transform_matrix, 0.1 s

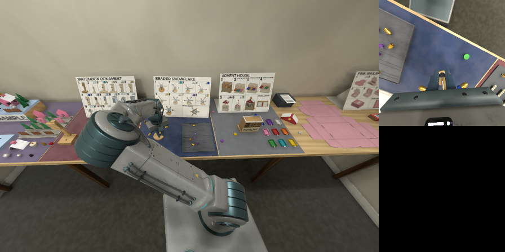R 499 208 102, 0 0 -100, -34 94 0, 14. Base. Camera 0 134 712, 65 -14 -75, -21 -98 0
matrix: -0.939 -0.344 0.004 0.499 -0.344 0.939 0.001 0.208 -0.004 -0.001 -1.000 0.102; gripper: 0.014
base: 0.000 0.000 0.000

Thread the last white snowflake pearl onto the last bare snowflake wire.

matrix: -0.938 -0.345 0.005 0.501 -0.345 0.938 0.001 0.209 -0.005 -0.001 -1.000 0.103; gripper: 0.011
